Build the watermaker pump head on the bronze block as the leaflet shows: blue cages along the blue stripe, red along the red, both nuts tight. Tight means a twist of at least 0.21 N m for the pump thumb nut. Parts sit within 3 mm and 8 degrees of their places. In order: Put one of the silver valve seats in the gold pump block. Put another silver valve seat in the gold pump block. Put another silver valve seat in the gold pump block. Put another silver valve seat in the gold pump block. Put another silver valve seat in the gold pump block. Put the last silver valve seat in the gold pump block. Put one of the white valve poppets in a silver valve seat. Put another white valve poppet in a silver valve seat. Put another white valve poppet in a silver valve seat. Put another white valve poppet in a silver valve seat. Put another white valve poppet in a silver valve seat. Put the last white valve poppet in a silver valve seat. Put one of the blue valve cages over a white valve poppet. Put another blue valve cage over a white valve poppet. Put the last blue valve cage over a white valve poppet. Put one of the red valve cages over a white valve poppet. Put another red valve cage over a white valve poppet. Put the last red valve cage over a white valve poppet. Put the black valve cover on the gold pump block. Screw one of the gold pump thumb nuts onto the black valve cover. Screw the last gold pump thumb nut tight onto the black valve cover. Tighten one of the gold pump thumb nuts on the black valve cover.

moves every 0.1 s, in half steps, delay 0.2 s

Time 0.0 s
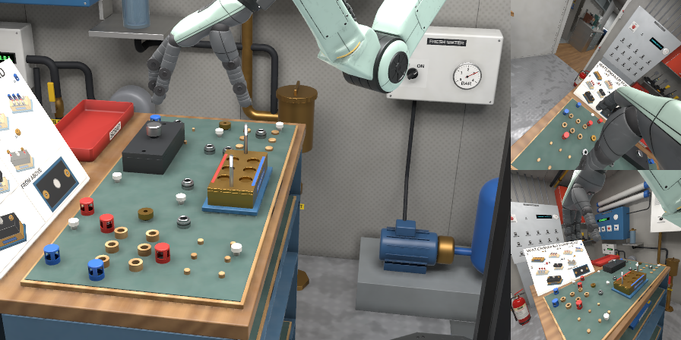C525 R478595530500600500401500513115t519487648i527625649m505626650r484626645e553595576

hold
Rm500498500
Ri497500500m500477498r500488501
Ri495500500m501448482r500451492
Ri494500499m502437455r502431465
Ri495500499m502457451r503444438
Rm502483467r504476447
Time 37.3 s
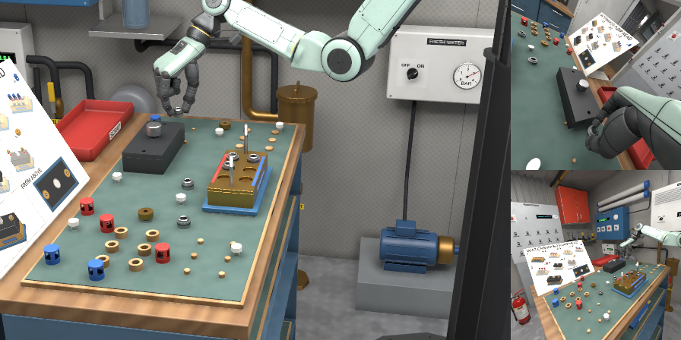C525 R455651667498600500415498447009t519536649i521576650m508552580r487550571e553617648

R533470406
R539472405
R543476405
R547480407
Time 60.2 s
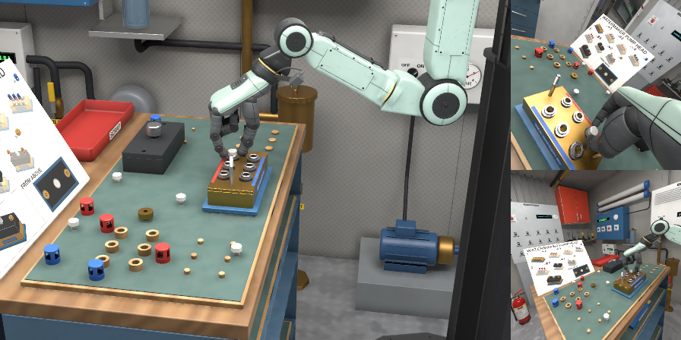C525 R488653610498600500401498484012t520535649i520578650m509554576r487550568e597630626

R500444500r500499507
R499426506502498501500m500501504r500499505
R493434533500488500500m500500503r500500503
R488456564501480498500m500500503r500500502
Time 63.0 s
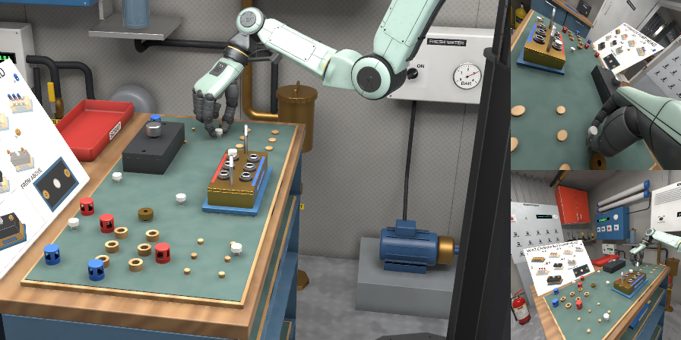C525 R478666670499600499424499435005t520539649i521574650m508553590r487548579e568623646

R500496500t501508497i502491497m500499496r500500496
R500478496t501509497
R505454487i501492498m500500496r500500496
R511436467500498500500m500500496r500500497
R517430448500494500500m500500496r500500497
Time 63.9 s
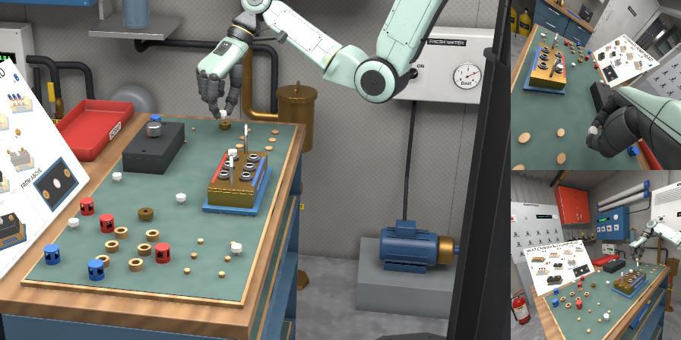C525 R482647657498600500426498433004t520540648i521573650m508552580r487549571e571625641

R529456411499494497500m500501497r500501498
R530462409498494499500
R532470405498494499500m500501499r500502499
R533482404498494499500
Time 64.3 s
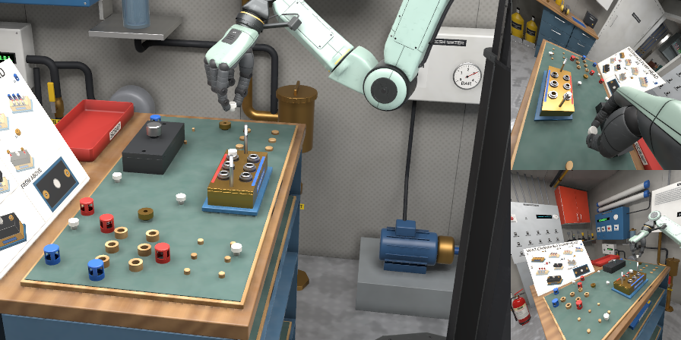C525 R488636638499600500428499430004t520540648i521573650m508553577r487550569e574627635

R533498404498494499500
R532516408496494498500
R524544427
R516566450497496501500
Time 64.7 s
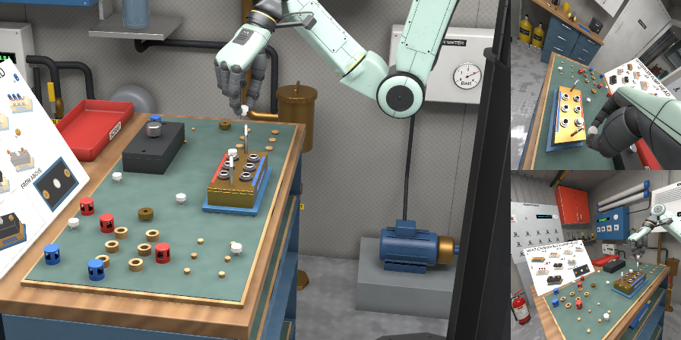C525 R495634617499600500431500427004t520540648i521573650m508554576r487552568e582629629

R509566475
R504552493
R500528500
R499510502
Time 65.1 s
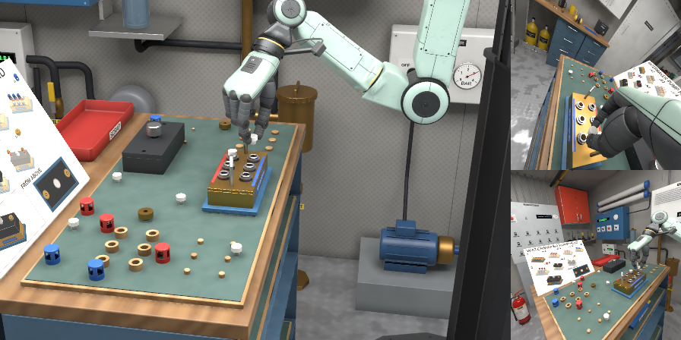C525 R498647608499600499433499426004t520540648i521573650m508554576r487552568e591630627

hold
hold
R502502501
R504506502
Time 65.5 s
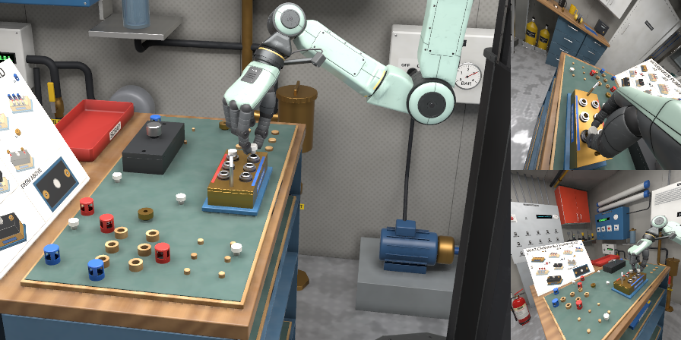C525 R498649608499600499433499426004t520540648i521573650m508554576r487552568e592630626

R502512501
R500514500
R500514500
R500512500
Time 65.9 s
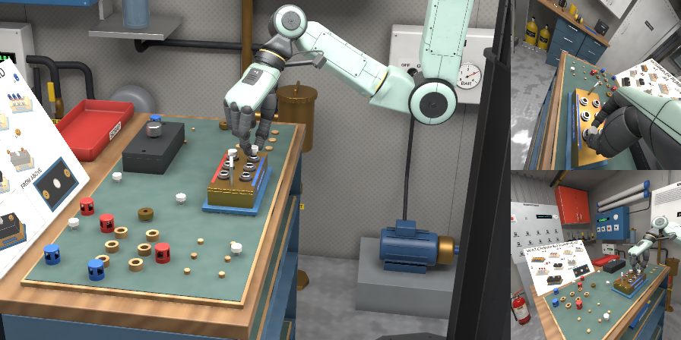C525 R499651608499600499433498426004t520540648i521573650m508554576r487552568e593630626

hold
hold
hold
R500500500500496500500t501504499i501496499
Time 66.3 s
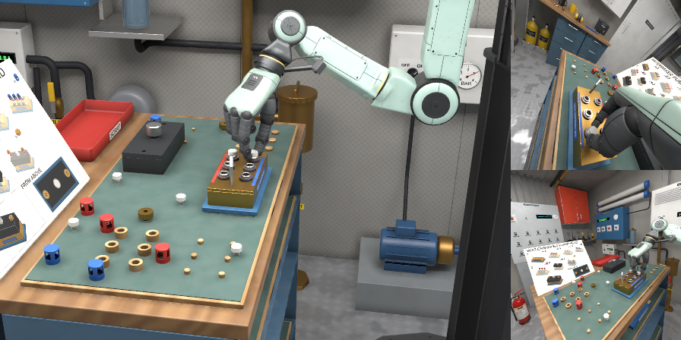C525 R498653608499600499433498426004t520540648i521573650m508554576r487552568e594630626

R500500500500494500500t500499500i500499500
Ri500501500
hold
Rt500499500i500501500
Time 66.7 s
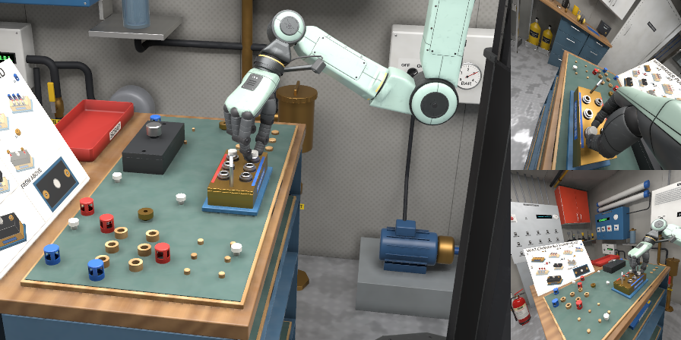C525 R499653608499600499435498424007t520538648i521574650m508554576r487552568e593630626

Ri500501500
R500498500t500495500i499505500m500500501r500500501
R500496500t500494500i499506500m500499506r500498505
R500484500500502500500m500499505r500497508
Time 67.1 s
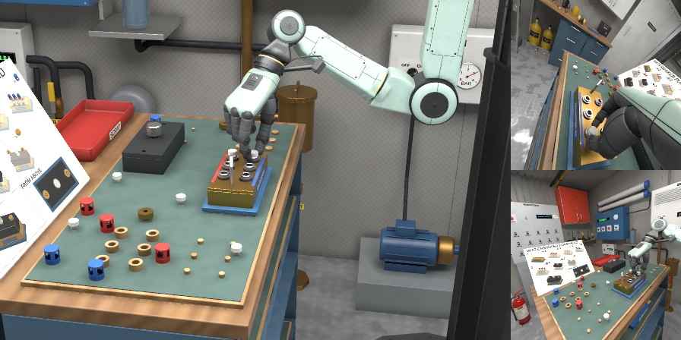C525 R499653608499600499435498424010t520536648i521576650m508554576r487552568e593630626

R496470498500506500500m500499509r500497508
R473466487500516500500r500499506
R445472476500522500500m499500506
R425486470500524500500r500500502
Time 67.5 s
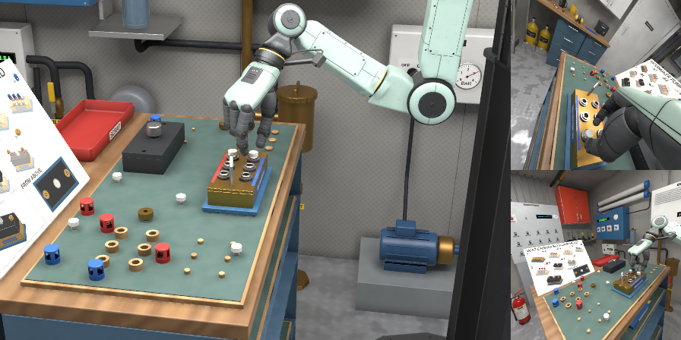C525 R496647607499600499430498428016t519532648i520581650m509552586r487548578e590630627

R413498468500524500500t500499501m500501502
R408508472500524500500
R406512480499524502500
R406516489501522503500
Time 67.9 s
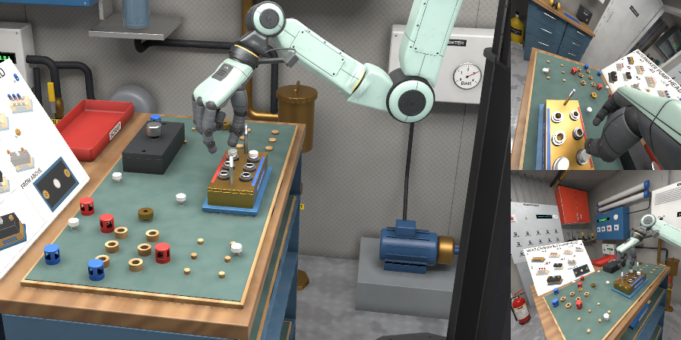C525 R478646601500600499418500442017t519531649i520581650m508553589r487548579e576628625

R405518493501522503500
R404520500501522503500
R405522507501522503500
R407524515500524504500
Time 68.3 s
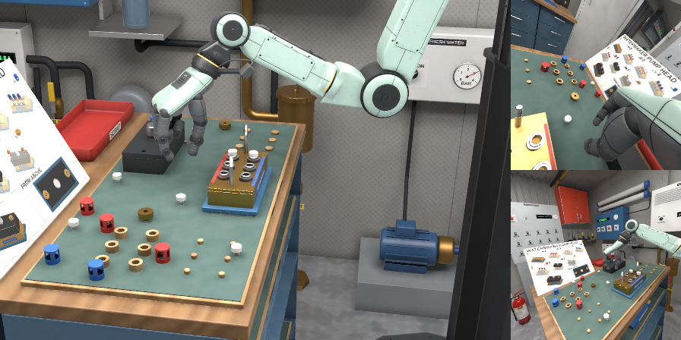C525 R456650599500600500410500457017t519531649i520581650m508553589r487548580e562623623

R409524520500524504500
R412526527501524503500
R419528531501524503500
R441528524501520503500
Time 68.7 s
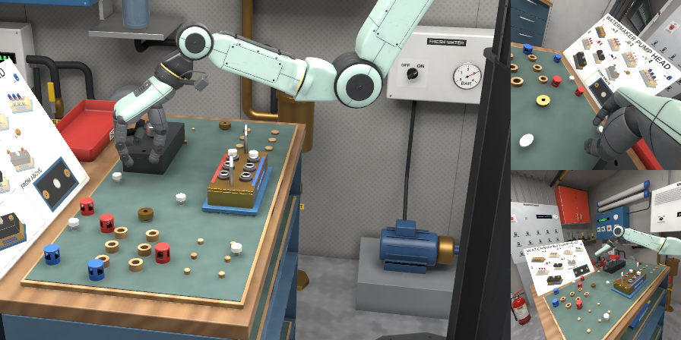C525 R436655603500600500404500473017t519531649i520581650m508553589r487548580e548617622

R463524518501516503500
R484514509500510504500
hold
R502500501
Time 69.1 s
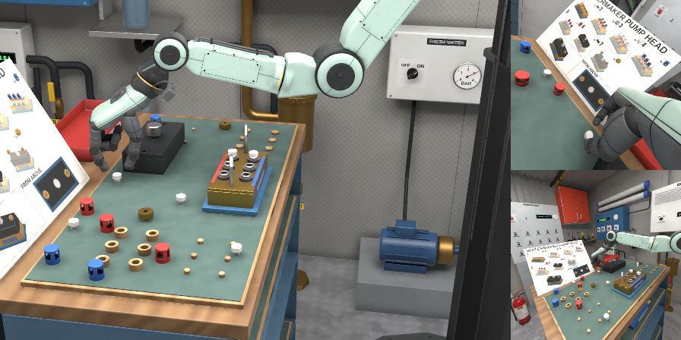C525 R427660607499600499401499485017t519531649i520581650m508553589r487548580e542613622

hold
R499506502t500503500i500498500
R499522502t500506500i500494500
R499536502t500506500i501491500
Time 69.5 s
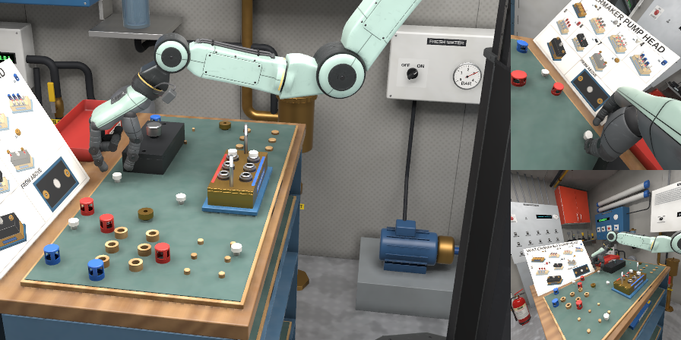C525 R427661607498600500401498485016t519532649i520581650m508553589r487548580e542614622

R499528502t500506500i501494500
R499510502t500505500i501495500
R500502500t500502499i500498499
Rt501505498i501494498m500500499r500500499
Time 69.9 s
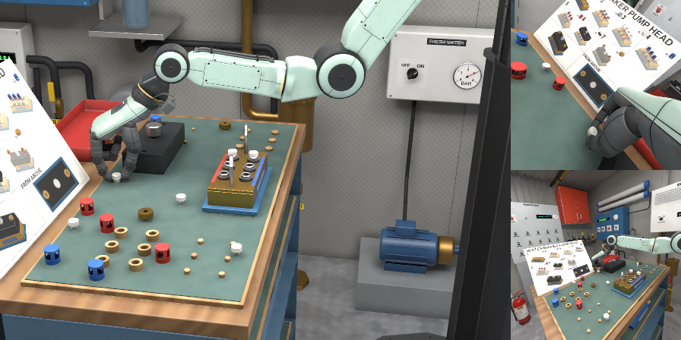C525 R426666608498600500401498485006t519538649i521573651m508553589r487548580e542614623

Rt501509497i502490497m500499496r500500496
R501496498t501510497
R510480499i501490497m500500496r500500496
R523462496m500500496r500500497
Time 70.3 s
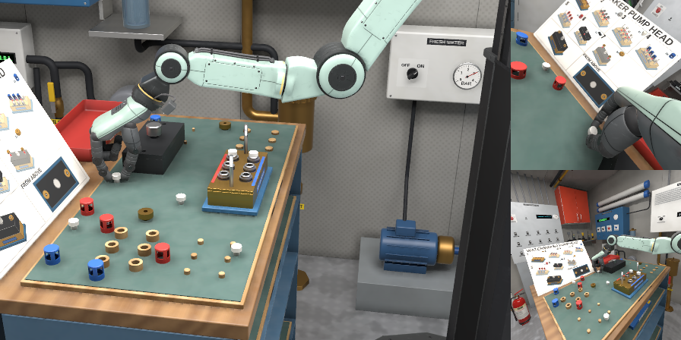C525 R426666608498600500401498485004t520539648i522572650m508552586r487548576e543614623

R550456493m500500496r500500497
R575456489501500498500m500500496r500501497
R591462488
R594468488m500500496r500501497
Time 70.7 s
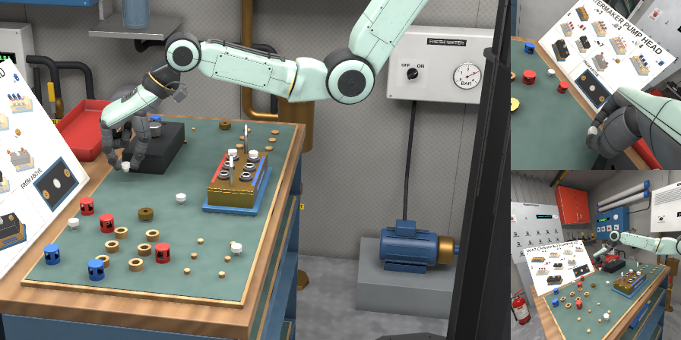C525 R437657606498600500401498485004t520539648i521572650m508552581r487549572e551619622

R597476485
R597478485m500501497r500501497
R599480486
R599484486
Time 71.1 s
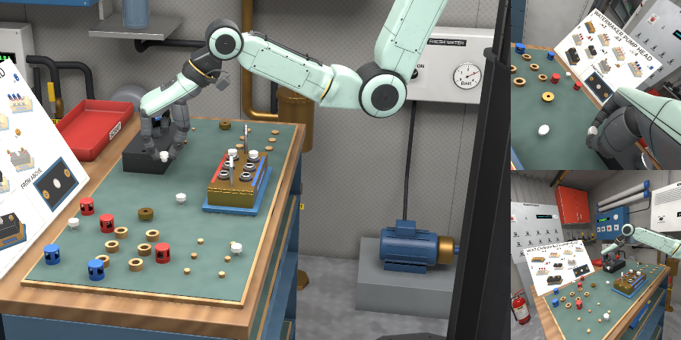C525 R458650603497600500401497486004t520539648i521572650m508553577r487550569e568626622

R596490487m500501499r500501499
R591494488
R571502491
R548508492
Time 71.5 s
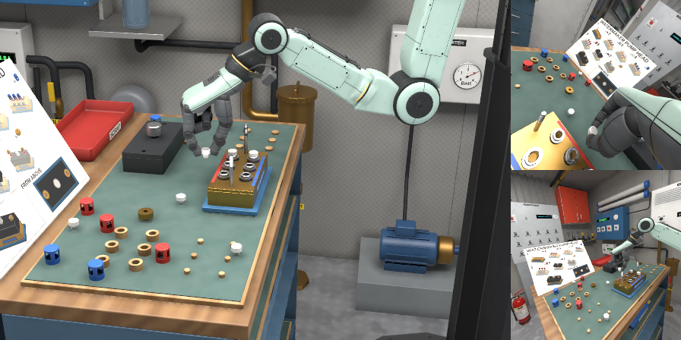C525 R479648600497600500401497486005t520539648i521572650m508554576r487551567e586629624

R523508496
hold
hold
hold
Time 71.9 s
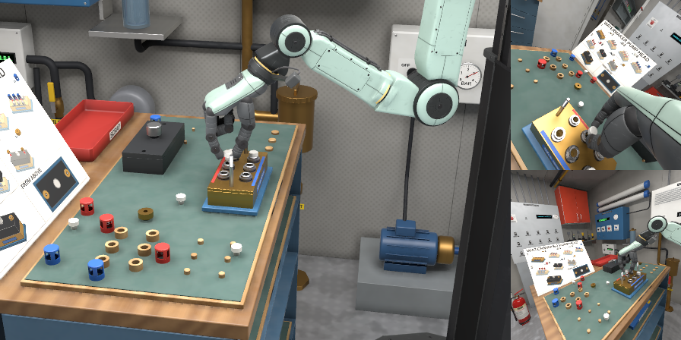C525 R486649599498600500401498485005t520539648i521572650m508554576r487551567e592630625

R502502501
R501506503
R499512502
R500516500
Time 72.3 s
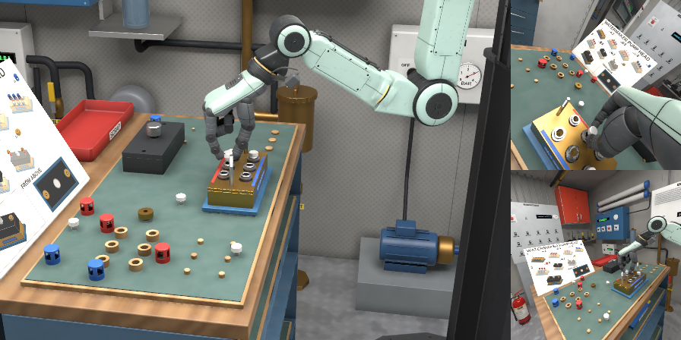C525 R486650599498600500401499485005t520539648i521572650m508554576r487551567e592630625

R500516500
R500512500
R500506500
hold
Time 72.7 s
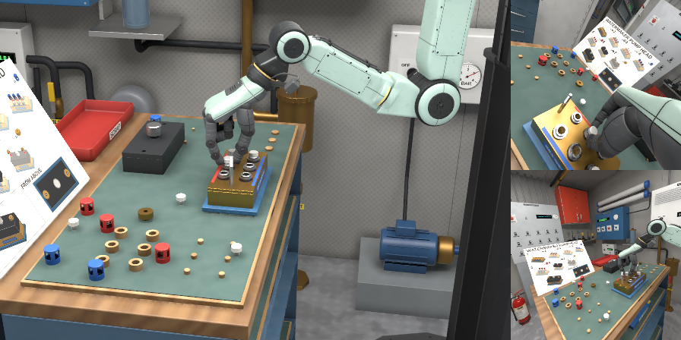C525 R486653599499600500401499485005t520539648i521572650m508554576r487551567e593630625

hold
R500500500500498500500t500504499i501495499
R500500500500496500500t500501500i500499500
Rt500499500i500501500
hold
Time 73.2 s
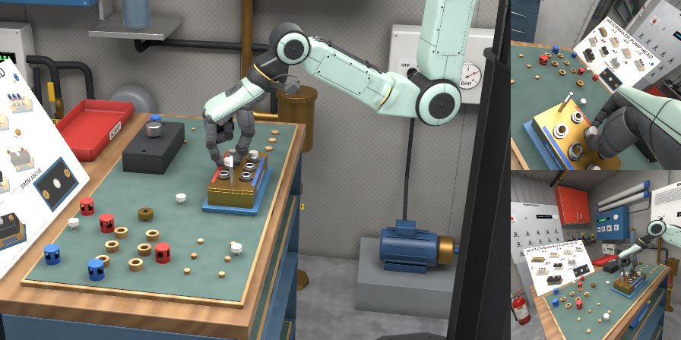C525 R486653599499600500401499484006t520538648i521573650m508554576r487551567e593630625

Rt500499500i500501500
Rt500499500
Rt500495500i499505500m500500501r500500501
R500496500t500493500i499507500m500500502r500498506
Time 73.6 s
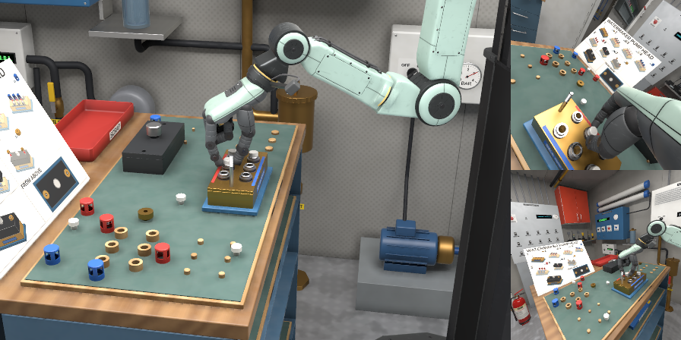C525 R486653599499600500401499484008t519537649i521574650m508554576r487551567e593630625

R500482500500502500500t500495500m500498508r500497508
R495466497t500498500m499498510r500498508
R468466480500498500500m499500506r500499506
R438474463500492500500m500501504r500500504
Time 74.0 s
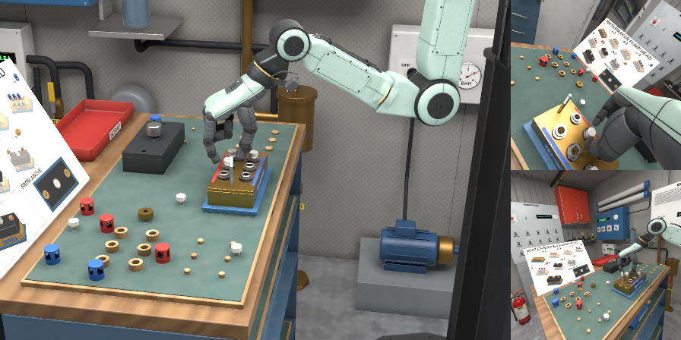C525 R485649599498600500401498484017t519531649i520581650m508552583r487548575e591630625

R419488453500490500500m500500503
R413502447500490500500m500500503r500500501
R413508447500492500500m500500502
R413510447499492502500m500500502
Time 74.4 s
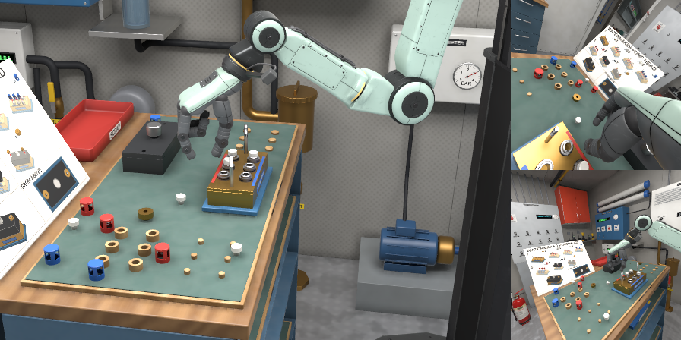C525 R469646589499600500402499478017t519531649i520581650m508553588r487548579e573627620

R412512449499492502500
R412516449499492502500
R412518449498492504500
R414520448498492504500
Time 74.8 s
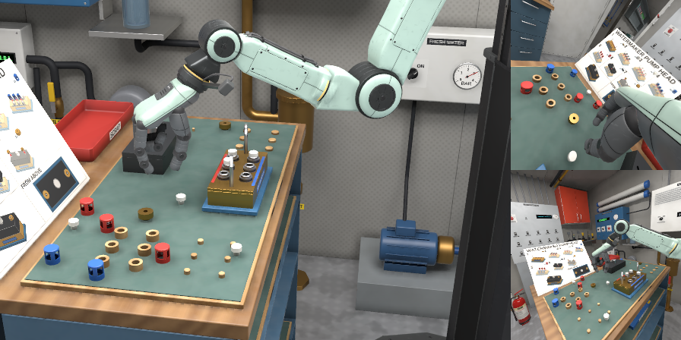C525 R449649578500600500404500472017t519531649i520581650m508552590r487548579e555620614

R420520451499492502500
R424520456501492503500
R431520460500494504500
R441520465498494504500
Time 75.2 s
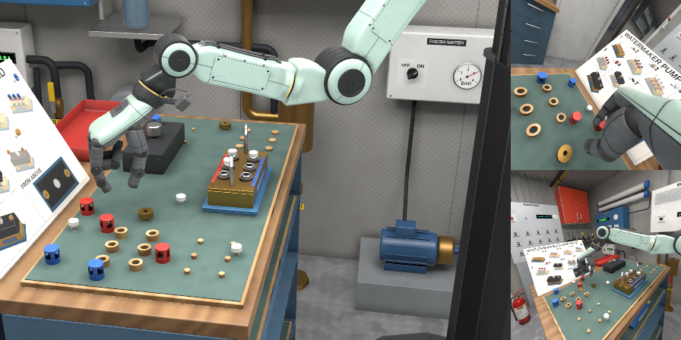C525 R431653567500600501406500466017t519531649i520581650m508552590r487548579e539609607

R447520468498494504500
R449520472498494504500
R456524476499494502500
R470520484499494502500
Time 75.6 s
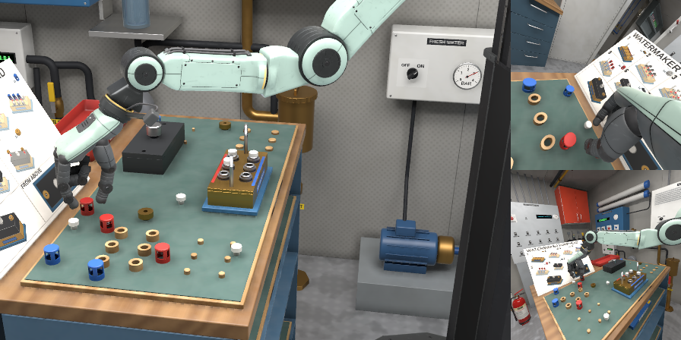C525 R418658560499600500408500461017t519531649i520581650m508552590r487548579e526597603

R489510491
hold
hold
hold
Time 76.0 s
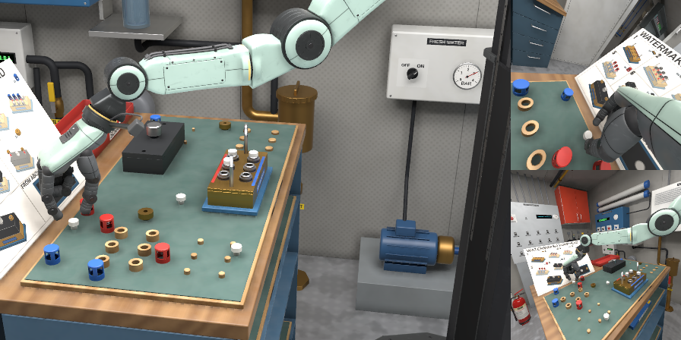C525 R414660558499600500409499459017t519531649i520581650m508552590r487548579e521592601

R499522502t500503500i500495500
R499538502499500502500t500507500i500494500
R499528502t500509500i501494500
R500510500t500504500i501494500
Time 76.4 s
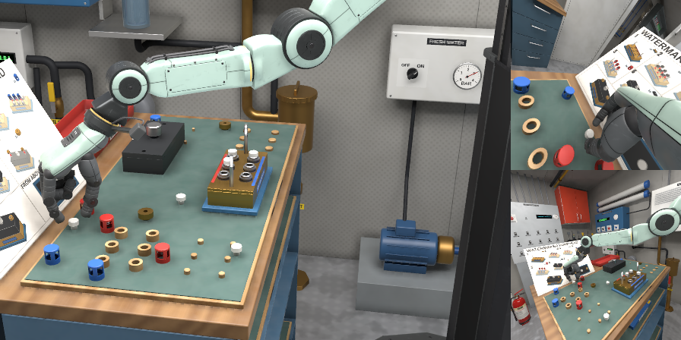C525 R414665558498600500409498459012t519534649i520577650m508552590r487548579e521591601

Rt500504500i501495500
Rt500500499i500498499
Rt501505498i501495498m500500499r500500499
R500498500t501509497i501492497m500499496r500500497
